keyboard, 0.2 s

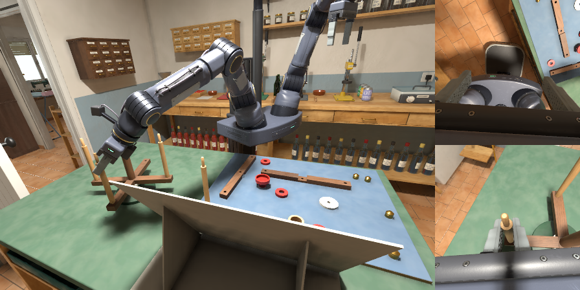R -354 271 488, -71 71 -5, -7 0 100, 15. L 455 -10 839, 0 100 0, -79 0 -61, 110. Base. Camera 459, -3 42 91, 100 7 0

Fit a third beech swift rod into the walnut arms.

R> f4 x15
